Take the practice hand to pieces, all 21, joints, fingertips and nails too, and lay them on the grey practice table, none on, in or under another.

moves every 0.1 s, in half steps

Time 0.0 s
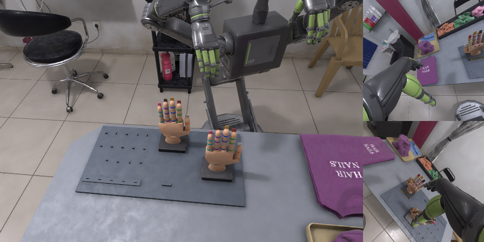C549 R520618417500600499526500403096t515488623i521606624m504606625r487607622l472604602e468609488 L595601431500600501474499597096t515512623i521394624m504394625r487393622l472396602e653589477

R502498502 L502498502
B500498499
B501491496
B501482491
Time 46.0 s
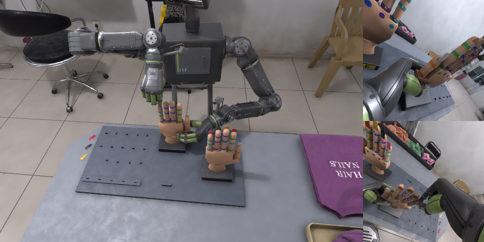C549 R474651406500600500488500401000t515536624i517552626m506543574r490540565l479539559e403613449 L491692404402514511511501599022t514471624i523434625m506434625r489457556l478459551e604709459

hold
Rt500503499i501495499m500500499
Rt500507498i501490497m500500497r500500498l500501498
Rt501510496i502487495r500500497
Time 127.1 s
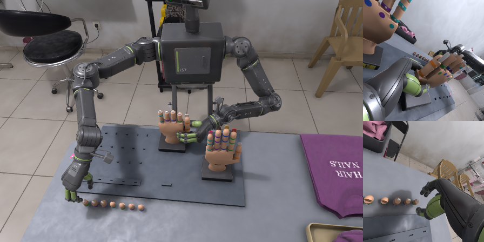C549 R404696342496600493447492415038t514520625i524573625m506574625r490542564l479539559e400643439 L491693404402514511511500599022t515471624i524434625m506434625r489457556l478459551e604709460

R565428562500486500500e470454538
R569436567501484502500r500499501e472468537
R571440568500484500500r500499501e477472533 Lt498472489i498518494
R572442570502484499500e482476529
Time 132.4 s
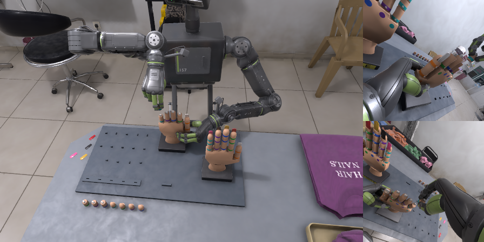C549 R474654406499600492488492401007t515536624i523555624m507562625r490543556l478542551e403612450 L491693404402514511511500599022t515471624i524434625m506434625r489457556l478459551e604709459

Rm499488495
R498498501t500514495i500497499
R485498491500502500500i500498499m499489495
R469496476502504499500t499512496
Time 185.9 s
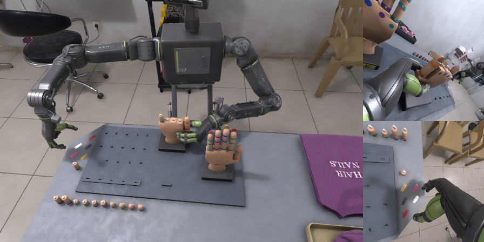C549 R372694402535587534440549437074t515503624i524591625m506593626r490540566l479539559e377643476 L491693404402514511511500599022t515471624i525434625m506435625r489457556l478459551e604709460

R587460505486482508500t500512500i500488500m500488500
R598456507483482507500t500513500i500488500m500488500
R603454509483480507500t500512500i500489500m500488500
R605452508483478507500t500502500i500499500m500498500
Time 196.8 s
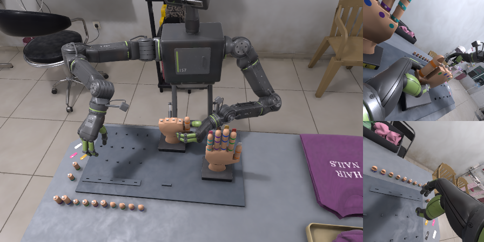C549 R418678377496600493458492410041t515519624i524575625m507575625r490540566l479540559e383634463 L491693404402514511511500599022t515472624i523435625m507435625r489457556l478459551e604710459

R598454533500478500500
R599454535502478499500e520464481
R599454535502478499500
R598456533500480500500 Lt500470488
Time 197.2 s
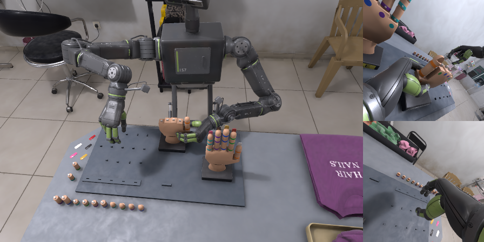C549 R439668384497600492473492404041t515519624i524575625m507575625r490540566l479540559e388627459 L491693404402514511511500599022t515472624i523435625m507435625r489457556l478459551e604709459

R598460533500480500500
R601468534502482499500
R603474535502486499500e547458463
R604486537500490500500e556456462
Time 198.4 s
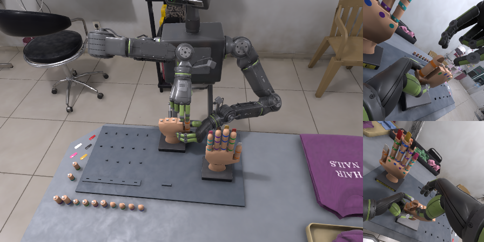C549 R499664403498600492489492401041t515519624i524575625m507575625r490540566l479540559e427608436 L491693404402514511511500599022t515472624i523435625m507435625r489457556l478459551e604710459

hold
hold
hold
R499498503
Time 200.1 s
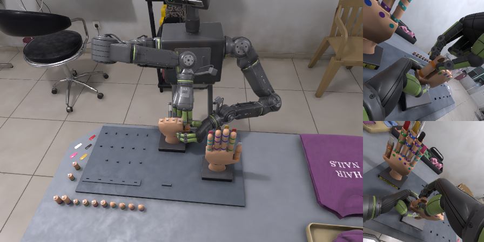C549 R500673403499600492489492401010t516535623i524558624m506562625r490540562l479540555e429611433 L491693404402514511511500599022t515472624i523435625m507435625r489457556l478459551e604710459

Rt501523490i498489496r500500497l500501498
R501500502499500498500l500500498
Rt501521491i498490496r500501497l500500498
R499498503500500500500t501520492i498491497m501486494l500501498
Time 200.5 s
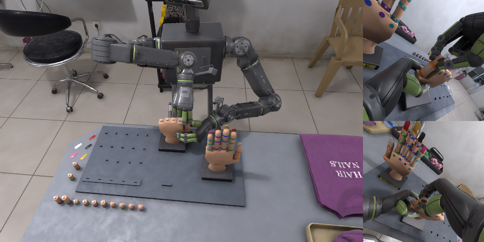C549 R500673403499600492489492401009t516535623i524557624m505561625r490540558l479541553e428611433 L491693404402514511511500599022t515472624i523435625m507435625r489457556l478459551e604710459

R499496503t501519492i498492497m501487494
R498492501t500518493r499501499l500501499
R501490502t499511496i499495498m500492497 Lt501470488i499516494m498514494
R501486502t499512496m499490496r500501499
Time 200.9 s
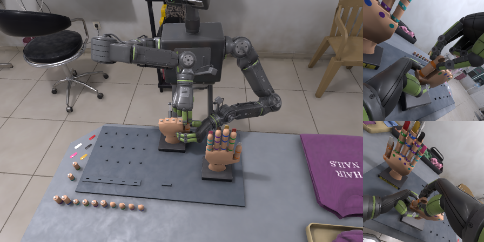C549 R500672403499600493489492401010t516534623i523558624m507562625r490541557l478542551e428611433 L491693404402514511511500599022t515472624i524435625m507435625r489457556l478459551e604710459

R501484502t500515495i499494498r500502499
R500482500t501517494m499488495
R501482502t501518493i499494497
R499484503
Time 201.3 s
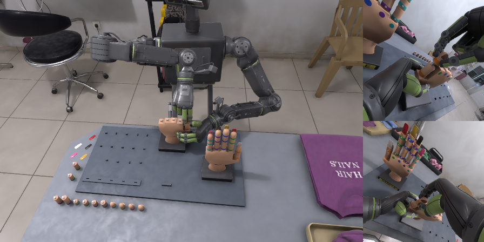C549 R500670403499600492489492401010t515534623i523557624m506561625r490543556l478542551e428610434 L491693404402514511511500599022t515472624i525435625m506435625r489457556l478459551e604710459

R499482503t500511496i499497499m500491496
R499478503t500512496i499496499m500490496
R501484502t500514495i499495499m500490495
hold
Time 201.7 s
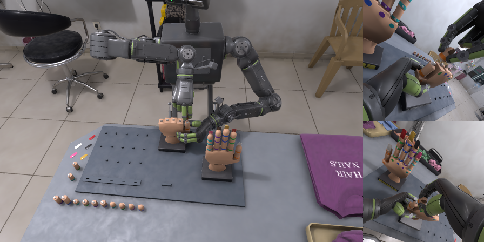C549 R500666403499600492489492401011t515534623i523558624m506561625r490543556l478542551e428609435 L491693404402514511511500599022t515472624i525434625m506435625r489457556l478459551e604710459

hold
hold
hold
R480498499500502500500
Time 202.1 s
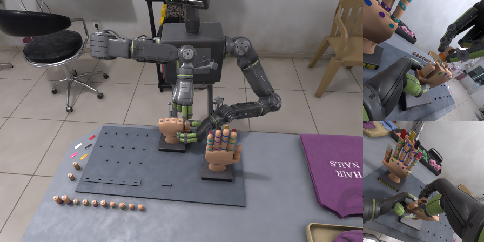C549 R500666403499600492489492401010t515534623i524557624m506561625r490543556l478542551e428609435 L491693404402514511511500599022t515472624i525435625m506435625r489457556l478459551e604709459

R458496493502504499500
R430492488502506499500
R411492485502508499500t499513495i499496498m500490496e424512536
R400492483503510501500
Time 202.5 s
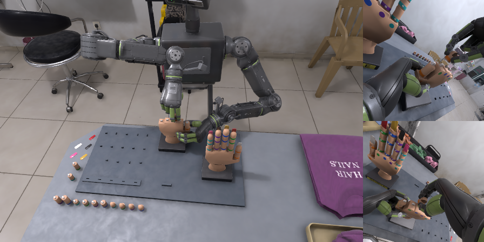C549 R486666401499600493485493401010t515534623i524557624m506561625r490543556l478542551e415611440 L491693404402514511511500599022t515472624i525435625m506435625r489457556l478459551e604709459

R397490482504510500500t500516494i499495498m500489495
R397492480504512498500t501520492i498493497m500487494
R395494481502512499500t502525490i498491497m500485493
R395498481503512501500m499485493
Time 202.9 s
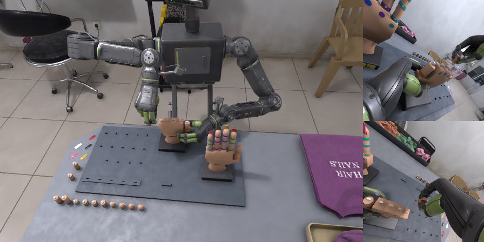C549 R464665396500600496477496403010t515534623i523557624m507561625r490543556l478542551e399618450 L491693404402514511511500599022t515472624i525435625m506435625r489457556l478459551e604709460

R397504480503512501500
R399510481501514502500t502523490e451534549
R399518481500516500500t501521491i499492497m500486493e457532548
R399524481498518501500t501519492i499493497m500487494
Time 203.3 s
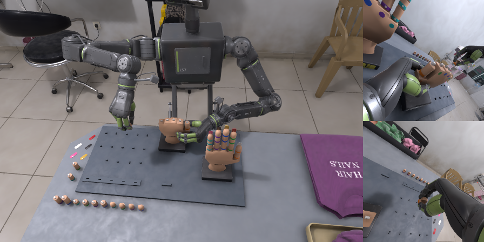C549 R441667392499600497467497406009t515535623i523557624m506561625r490543556l478542551e388625461 L491693404402514511511500599022t515472624i525435625m506435625r489457556l478459551e604709459

R402530482499518503500t501516494i499495498m500488495
R404534481499518503500t501518493i498495498m499487494
R404536481496518502500t500511496i499498499m500491496
R404536483496520502500t500511497
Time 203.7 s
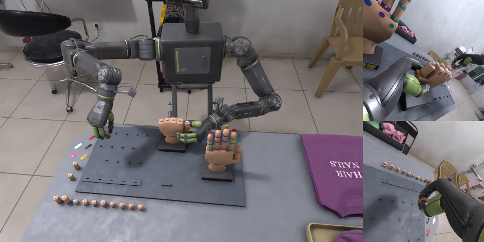C549 R420675388498600497455496411010t515534623i523557624m506562625r490543556l478542551e381634469 L491693404402514511511500599022t515472624i525435625m506435625r489457556l478459551e604709460

R404536483496520502500t500513496i499496499m500490496
R404536481497518503500t501518493i499494498m499488494
R404536481499518503500t501516494i499496498m499489495
R406536483498518501500t501518493i499495498m499488494e494512516
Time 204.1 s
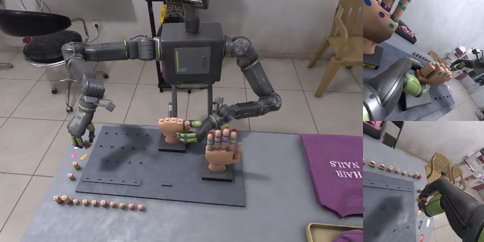C549 R398683384496600496443495418010t515534623i523557624m506561625r490543556l478542551e378640474 L491693404402514511511500599022t515472624i525435625m506435625r489457556l478459551e604709460

R406536483496518502500t502521492i499493498m499486494
R405536481496518502500t502523490i499491497m499485493
R408542482496518502500
R423558486497516503500t502522491i498492497
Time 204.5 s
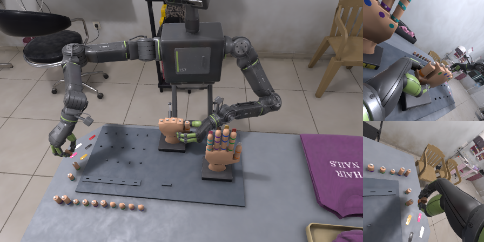C549 R377692380496600495432493427009t515535623i524557624m506561625r490543556l478542551e378642475 L491693404402514511511500599022t515472624i525435625m506435625r489457556l478459551e604709459

R442574490499512503500i498493497
R469576493498506501500t501520492m499486493
R493566499t501519493i499494498m500487494
R504548500t501518493
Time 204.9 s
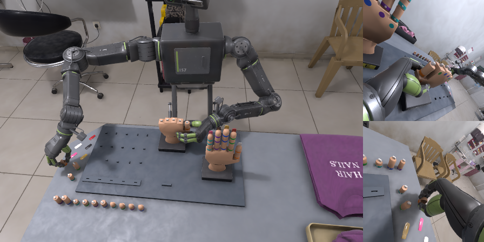C549 R369708379494600495428492431010t515535623i523557624m506561625r490543556l478542551e378646472 L491693404402514511511500599022t515472624i525435625m506435625r489457556l478459551e604709460

R504530500t500511496i499498499m500490496
R503512501t500510497m499491496
hold
Rt500512496m500490496
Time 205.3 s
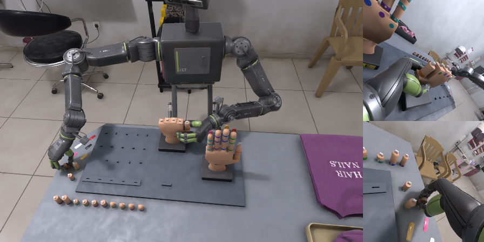C549 R369713379494600495428492431011t515534623i523557624m506561625r490543556l478542551e378647471 L491693404402514511511500599022t515472624i525435625m506435625r489457556l478459551e604709460

Rt501515495i500496499m500490495
Rm500489495
Rt501516495
Rt501516494
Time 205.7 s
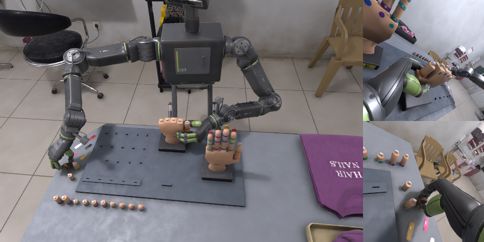C549 R369713379494600494428492431010t515534623i524557624m507561625r490543556l478542551e378647472 L491693404402514511511500599022t515472624i525435625m506435625r489457556l478459551e604709459

R503496501
Rt500515495
hold
hold
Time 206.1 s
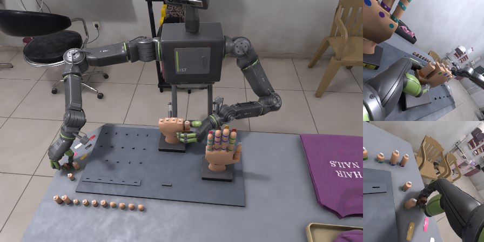C549 R369713379494600494428492431010t515534623i524557624m507561625r490543556l478542551e378647472 L491693404402514511511500599022t515472624i525435625m506435625r489457556l478459551e604709459

R503498501t500507498i499498500m499495498
R503500501t500501500i500501500m500500501
Rt500498500i500502500m500502500
Rt500496500i500504500m501504500
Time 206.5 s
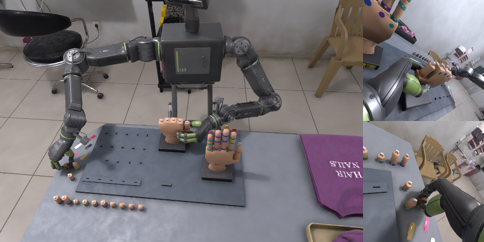C549 R369713378494600494428492431013t515532624i524558624m506563626r490543556l478542551e378647471 L491693404402514511511500599022t515472624i525435625m506435625r489457556l478459551e604709459

Rt500489500i501513500m500510499r500499502l500499501
R501494502t500487500i500515500m500512499r500497503l500500503
R501482502t500491501i500511501m500508500r500498506l500499503
R503464503r500499504l501498506e500486504
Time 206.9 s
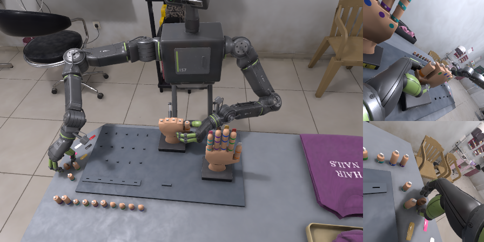C549 R369712378494600494428492431039t515520624i524573625m507575625r490540559l478541554e378647472 L491693404402514511511500599022t515472624i525435625m506435625r489457556l478459551e604709459

R508440503
R518422506500496500500i500501500r500500502l500500503
R548422511500486500500r500500502l500500502
R579432517501478502500m499500500r500500502
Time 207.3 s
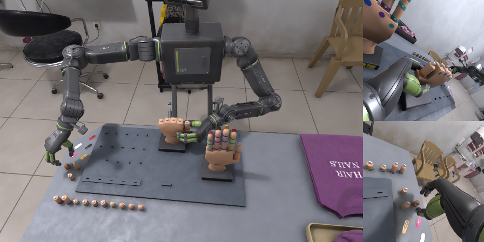C549 R374698379495600494431492428041t515519625i524575625m507575625r490540563l478540558e378644475 L491693404402514511511500599022t515472624i525435625m506435625r489457556l478459551e604709459

R597444520501474502500r500500502
R604452522502472499500r500500502
R605456524502470499500r500500502
R605456524500470500500
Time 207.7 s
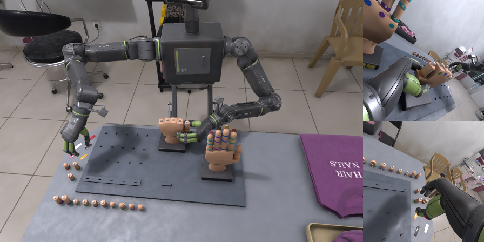C549 R395687384495600493448492415041t515519625i524575625m506575625r490540565l478540559e377642477 L491693404402514511511500599022t515472624i525435625m506435625r489457556l478459551e604709459

R604456522500470500500e505480491
R606456521502470499500e508472484
R606456521502470499500
R607456523502470499500
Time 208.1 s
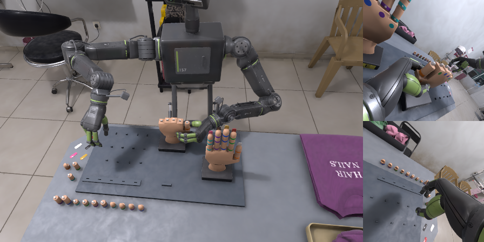C549 R418678388497600492468492406041t515519625i524575625m506575625r490540566l479540559e379637473 L491693404402514511511500599022t515472624i525435625m506435625r489457556l478459551e604709459

R604456522500472500500
R604456522500472500500
R604458522502470499500e525458466
R607460523502470499500
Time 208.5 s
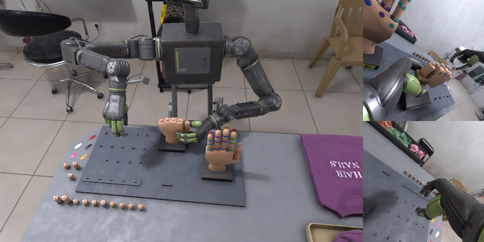C549 R440669392498600492489492401041t515519625i524575625m506575625r490540566l479540559e383630466 L491693404402514511511500599022t515472624i525435625m506435625r489457556l478459551e604709460

R609464522499476498500 Lt501470488i497517494
R611472521499478498500
R611482523502482499500e552454448
R611492523502488499500e562452446
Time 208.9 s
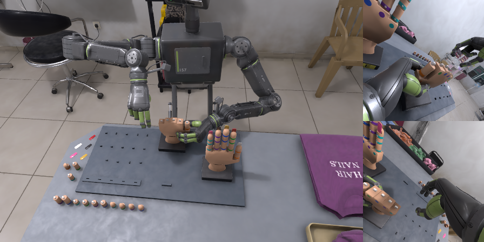C549 R464663396500600492505492400041t515519625i524575625m506575625r490540566l479540559e393621456 L491693404402514511511500599022t515472624i524435625m506435625r489457556l478459551e604709460

R611502523500492500500e573456442
R609510524e581462440
R607514523e588468442
R599514520499500498500e588474451
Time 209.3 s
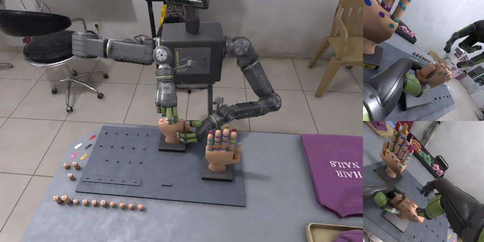C549 R487665401500600492509492401041t515519625i524575625m506575625r490540566l479540559e410612443 L491693404402514511511500599022t515472624i524435625m506435625r489457556l478459551e604709459

R578510515
R553506513
R525502507
hold
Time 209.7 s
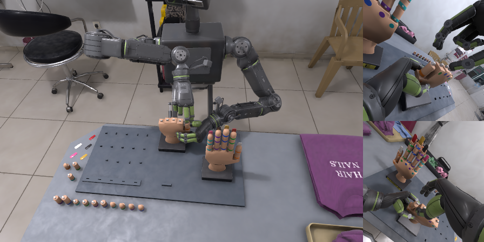C549 R500667403500600492509492401041t515519625i524575625m506575625r490540566l479540559e422609437 L491693404402514511511500599022t515472624i524435625m506435625r489457556l478459551e604710459

R499498503
R499498503
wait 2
R497498503
hold
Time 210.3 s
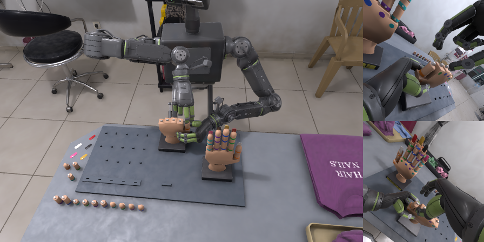C549 R500667403501600492509492401041t515519625i524575625m506575625r490540566l479540559e422609437 L491693404402514511511500599022t515472624i524435625m506435625r489457556l478459551e604710459

R498498501
hold
hold
hold
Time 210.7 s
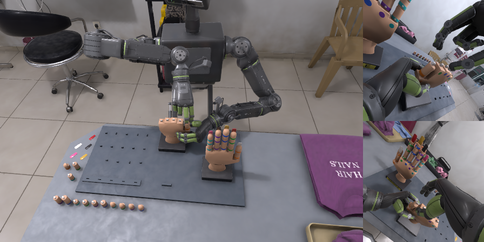C549 R500667403501600492509492401041t515519625i524575625m506575625r490540566l479540559e422609438 L491693404402514511511500599022t515472624i524435625m506435625r489457556l478459551e604710459

R499528503t500513500i500488500m500488500
R499554503
R499556503t500513500i500487500m500488500
R501538502t500504499i499497499m500498499
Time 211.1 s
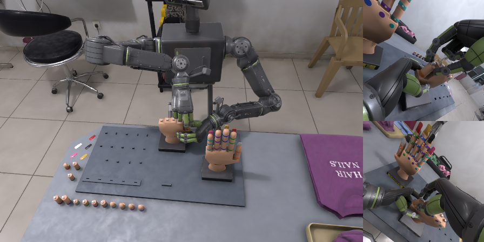C549 R499676403501600492509492401016t515532625i524562626m506563626r490540566l479540559e422613435 L491693404402514511511500599022t515472624i524435625m506435625r489457556l478459551e604710459

R501518502t501513496i499493498m500494498r500500498l500500499
Rt503524490i498490496m500489495r500500497l500500497
R499500503t504530487i498486495m500486494r500500497l501500497
Rm499486493r500500497
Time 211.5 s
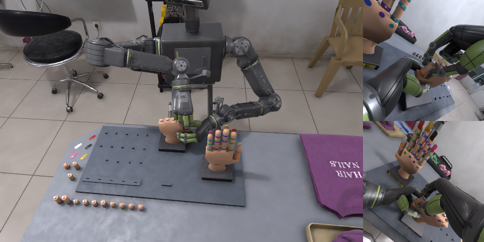C549 R499678403501600492509492401012t515535624i524560625m507562625r490540563l479540557e422614434 L491693404402514511511500599022t515472624i524435625m506435625r489457556l478459551e604710459

R501500502i497485494m499485493r500500497l501501498
Rr500500497l500500498
Rr500500497l500500498
Rr500501497l500500498
hold
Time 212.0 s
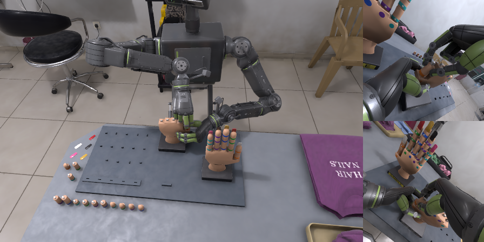C549 R499678403501600492509492401012t515535624i523561625m506562625r490541558l479540553e422614434 L491693404402514511511500599022t515472624i524435625m506435625r489457556l478459551e604710459

Rr500501498l500501498
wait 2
Rr499501499l500501499
hold
R501496502
R501492502
R501488502
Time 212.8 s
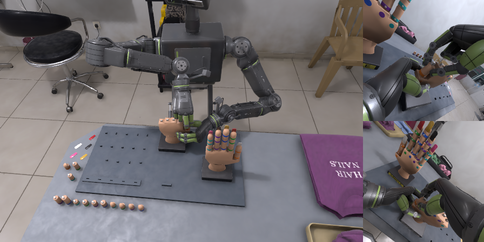C549 R499678403500600493509493401012t515535624i523561625m506562625r490542556l478542551e422614434 L491693404402514511511500599022t515472624i524435625m506435625r489457556l478459551e604710459

R501484502
R501482502
R501480502
R501480502t503527488i498486495r500501499
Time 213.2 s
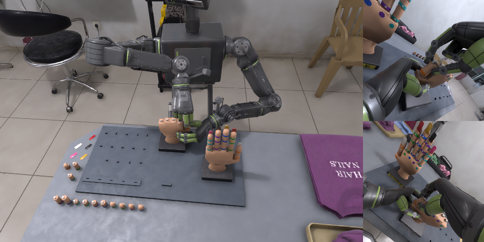C549 R500676403501600492509492401012t515534624i523560625m506562625r490542556l478542551e422613434 L491693404402514511511500599022t515472624i524435625m506435625r489457556l478459551e604710459

R499486503
R498488501
R498482501
R499466503t503526489m499487494
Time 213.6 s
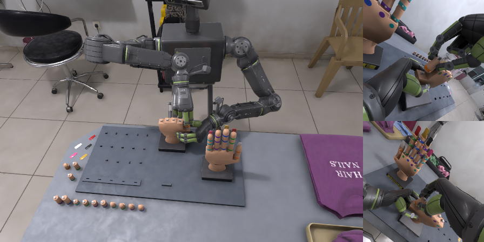C549 R499672403501600492509492401012t515535624i523561625m506562625r490543556l478542551e422612436 L491693404402514511511500599022t515472624i524435625m506435625r489457556l478459551e604710459

R501452502
R501450502e499474518
R499458503t502522491i499488496m500489495
R499474503t501517494i499490497m501491497
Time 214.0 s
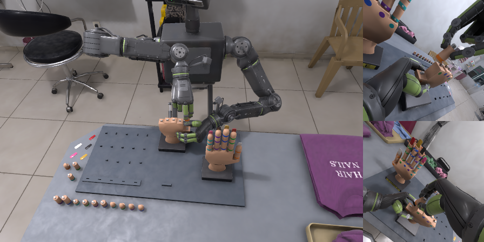C549 R499663403501600492509492401012t515535624i523561625m505561625r490543556l478542551e421608439 L491693404402514511511500599022t515472624i524435625m506435625r489457556l478459551e604709459

hold
Rm500491496
Rt501517494i499491497
R498498501 Lt500477492i497513496m500511496
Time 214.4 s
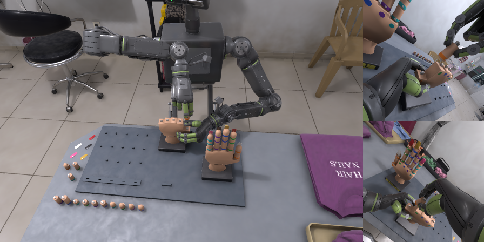C549 R499662403501600492509492401012t515534624i524560625m506561625r490543556l478542551e421607439 L491693404402514511511500599022t515472624i524435625m506435625r489457556l478459551e604709459

R481498497500504500500 L501500502t500492498i499505499m500504499
R459496491500508500500 L501498502t500501500i500499500m500499500
R432494483502514499500 Lt500503500i501497500m499497500
R412492476502520499500 Lt500505500i501495500m500495500
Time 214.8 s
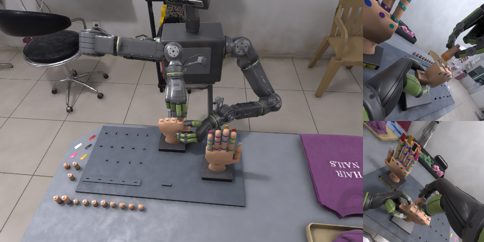C549 R491662401501600493503493400012t515534624i524560625m505561625r490543556l478542551e415609442 L492693404402515511511500599027t515474624i524432625m506433625r489457556l478459551e604709459

R400492472504522500500 Lt500514500i500486500m500486500r500502503l501501504
R397490471504522500500 L503496501t500512500i499490500m500489500r500501503l500501503
R395492470503522501500e443522541 L519494499t500507500r500502506l501502505
R395494470503522501500e448520541 L542488496m500499500r500500504l500500503
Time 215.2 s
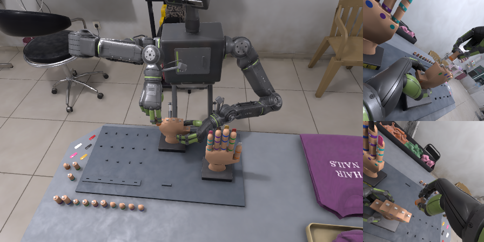C549 R469660394500600496487496401012t515534624i524560625m505561625r490543556l478542551e401614450 L493692404402515511511500599050t515486624i524421625m506420625r490458560l478460554e605708459

R397496471503522501500t501518493 L569482493r500500504l501500503
R397502471501522502500t501520493i498490496m500490496 L591478490r500500502l500500503
R397512471500522500500t501521492i498489496 L604478494r500500502l501500502
R402518473500520500500 L602476501499500498500
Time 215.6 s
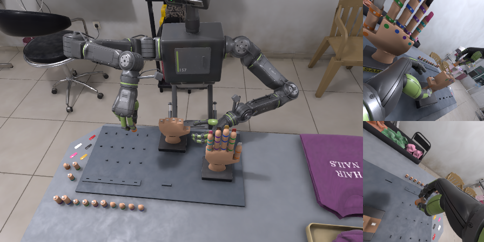C549 R446662388500600497471497404012t515534624i524560625m505561625r490543556l478542551e392621457 L511689402402515511511500599050t515486624i524421625m506420626r490459564l478460558e623691462

R425516481499514503500t501520493i498490497 L578480506500498496500r500500501l501500501
R450512488499510503500t502521492i497490496m500489495 L555486507r500501501
R464510491498508501500t501517494i498492497m500491496 L539490510499498498500l500501501
R468510491498506501500 L538490508498498496500r500501501e524426512
